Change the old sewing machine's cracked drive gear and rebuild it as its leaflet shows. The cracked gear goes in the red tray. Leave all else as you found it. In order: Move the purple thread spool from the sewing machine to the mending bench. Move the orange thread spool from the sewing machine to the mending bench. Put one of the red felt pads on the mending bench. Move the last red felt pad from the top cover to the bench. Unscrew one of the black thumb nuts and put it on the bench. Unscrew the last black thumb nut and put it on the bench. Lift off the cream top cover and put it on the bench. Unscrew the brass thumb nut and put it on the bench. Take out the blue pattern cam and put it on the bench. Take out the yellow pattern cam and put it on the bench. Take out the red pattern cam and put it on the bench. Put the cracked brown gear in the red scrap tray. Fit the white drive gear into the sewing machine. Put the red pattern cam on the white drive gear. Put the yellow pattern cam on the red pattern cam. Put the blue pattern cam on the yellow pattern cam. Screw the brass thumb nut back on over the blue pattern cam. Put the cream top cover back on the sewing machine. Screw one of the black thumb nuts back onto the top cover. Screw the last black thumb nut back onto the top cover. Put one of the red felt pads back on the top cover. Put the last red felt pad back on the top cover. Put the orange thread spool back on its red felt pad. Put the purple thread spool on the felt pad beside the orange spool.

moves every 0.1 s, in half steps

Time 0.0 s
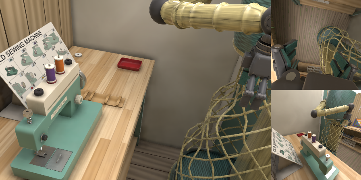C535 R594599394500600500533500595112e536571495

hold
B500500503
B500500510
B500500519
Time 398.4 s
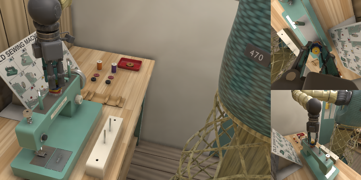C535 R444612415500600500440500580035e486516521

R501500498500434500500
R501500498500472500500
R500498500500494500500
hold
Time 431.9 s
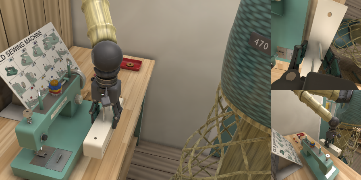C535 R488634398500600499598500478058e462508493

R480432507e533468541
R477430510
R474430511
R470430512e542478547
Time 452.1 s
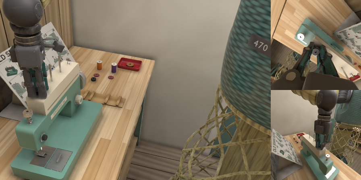C535 R439606393500600500494500600022e468506502

R501506498500600500500e500508500
R501506498500600500500
R501506496500598500500
R501506496500598500500
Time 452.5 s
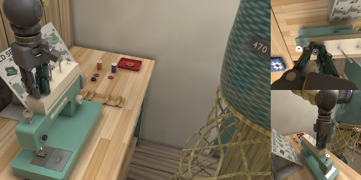C535 R439606393500600500564500577022e469507502

R501504498500600500500e499508502
R501504498500600500500
R501504498500598500500
R501504498500598500500
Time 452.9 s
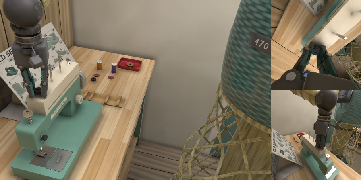C535 R439606393500600500599500512022e469508502

R501504496500600500500e500508500
R501504496500600500500
R501504496500598500500
R501504496500598500500
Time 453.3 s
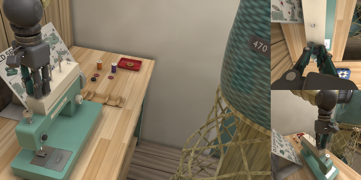C535 R439606393500600500580500441022e469508503

R501504496500600500500e499508502
R501504496500598500500
R501504496500598500500
R501504496500598500500
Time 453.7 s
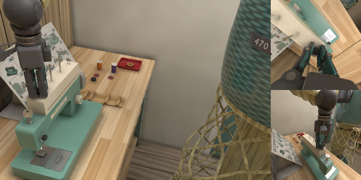C535 R439606393500600500518500402022e469509503

R501504496500600500500
R501504496500600500500e500510500
R501504496500598500500
R501504496500598500500
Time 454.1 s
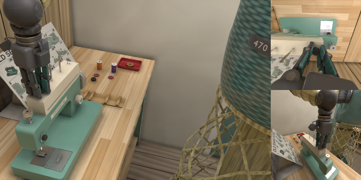C535 R439606393500600500445500416022e469510503

R501504498500600500500
R501504496500598500500
R501504496500598500500e500508500
R501504496500572500500
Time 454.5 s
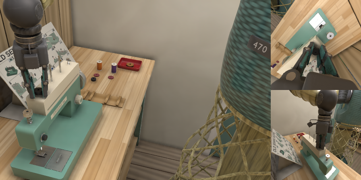C535 R439606393500600500404500474022e469511503

R501504496500532500500
hold
hold
Re497492497
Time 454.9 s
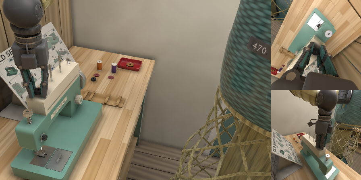C535 R439606393500600500402500481022e469511503

R501498498
R501494498
hold
hold
R501496498
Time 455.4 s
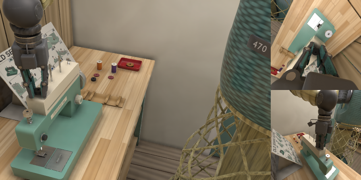C535 R439606393500600500402500481022e469510503

R501500498500500500514
R501500498500500500513
hold
hold
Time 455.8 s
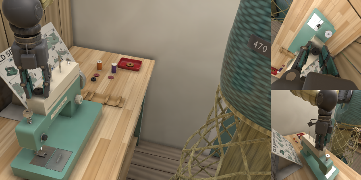C535 R439606393500600500402500481035e469510503

R503500499500494500500
R503500499500458500500
R501498498500420500500
R501498498500404500500
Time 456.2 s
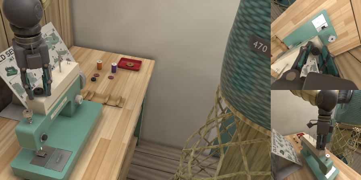C535 R439606393500600500418500443035e469509503

R501498498500404500500
R503500499500402500500e500502500
R503500499500402500500
R502502501500402500500
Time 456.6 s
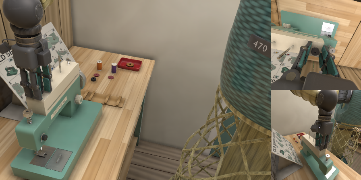C535 R439606393500600500479500402035e469509503

R500500500500402500500
R501500498500402500500
R501498498500402500500e501502503
R502498501500402500500
